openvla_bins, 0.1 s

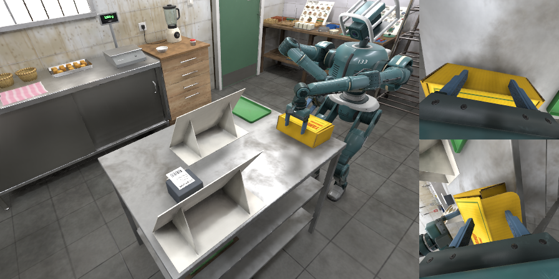R 547 -158 1363, -59 81 5, 57 37 74, 69. L 442 -62 1247, 6 80 60, -58 -46 67, 90. Base. Camera 1634, -6 -80 -60

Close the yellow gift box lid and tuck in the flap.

125 130 127 128 128 128 162 128 128 128 128 128 128 208 128 128 128
